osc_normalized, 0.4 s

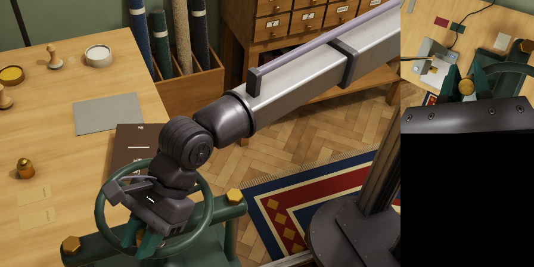R 919 290 366, 57 33 -75, 50 -87 -1, 22. Base. Camera 957 674 1024, -24 -64 -73, -94 35 0

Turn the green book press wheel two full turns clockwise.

[0.258, -0.350, -0.004, 0.000, 0.000, 0.000, 0.60, 0.000, 0.000, 0.000]
